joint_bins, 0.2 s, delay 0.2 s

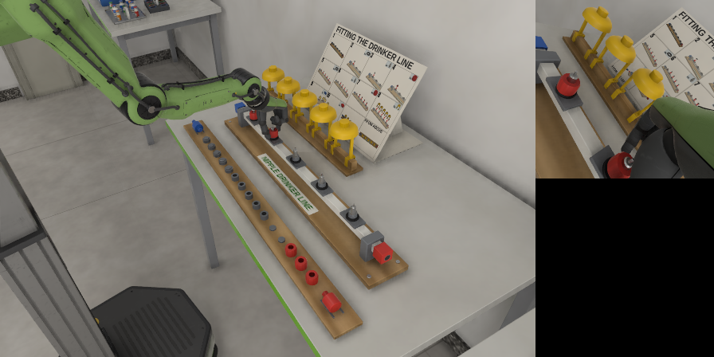R joints 20 -6 60 -44 -16, 588 -93 101, 2 -7 -100, 97 26 0, 20, tips 15 23 124, 15 71 126, 6 43 74, -10 41 66. Torso joints 937. Base. Camera -48 -939 786, 45 63 -63, 78 -62 -7

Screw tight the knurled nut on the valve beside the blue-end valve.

125 127 130 133 102 52 128 128 128 128 128 128 128 128 128 128 128 128 128 128 128 128
